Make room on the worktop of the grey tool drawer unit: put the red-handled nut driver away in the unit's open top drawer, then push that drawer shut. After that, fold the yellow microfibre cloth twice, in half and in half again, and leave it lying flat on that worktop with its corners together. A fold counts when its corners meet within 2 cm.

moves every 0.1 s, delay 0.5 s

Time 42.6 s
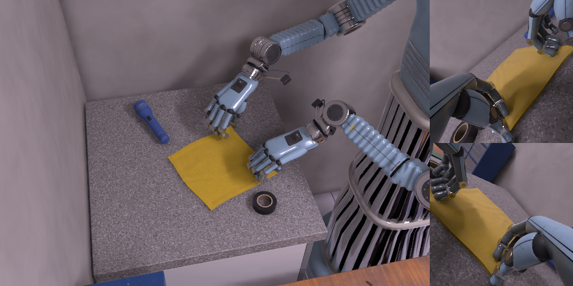C549 R509763497499600499432499427031t517565627i525613628m506613627r489613622l472616606e597715566 L536764459500600500597500526031t516435627i525388627m507387627r489387622l473384606e624721412

Rt500503499i500498500 Li500503500
Lt500498501i500503500m500502500r500501500l500502500
Rt500504497i500494500m500495500r500496500l500496500 Lt500499500r500502500
Rt500503498 Lt500496498i499507500m500506500r500506500l500506500
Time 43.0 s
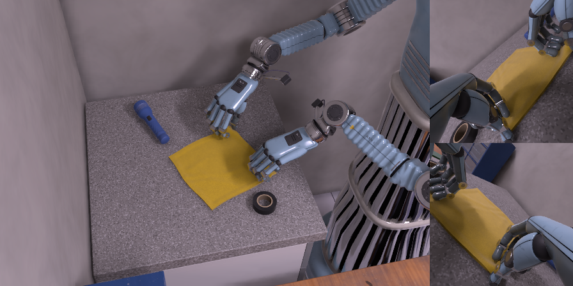C549 R509764497499600499432499427021t517571628i525609627m506609627r489607622l472609606e597715566 L536764459500600500597500526024t516431626i525391627m507391627r489394622l472391606e624721412

hold
L502501500
R503498502500501500500t500501500r500499500 L503499500m500502500r500502500
R508495503500502500500l501499500 L506496500500502500500m500502500l500501500
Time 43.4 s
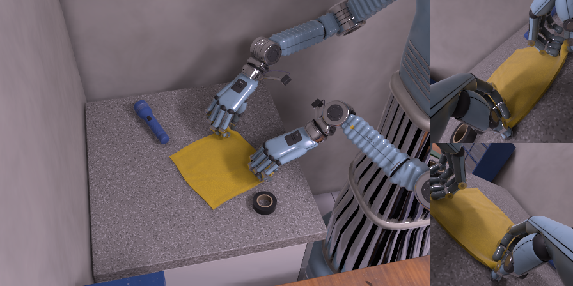C549 R509764497499600500432499427015t517577626i525607627m506609626r489605622l472608606e597715566 L536764459500600500597500526014t517424627i525394627m507393627r489396622l473394606e624721412

R516493506500504500500t500502500i500498500m500499500r500499500 L511493501500504500500
R522492508500506500500r500499500 L515493503500506500500t500498500i500502500r500501500l500501500
R526494510500506500500l500499500 L518495506500506500500
R526497511500505500500m500498500r500499500 L519497507500505500500m500501500l500501500
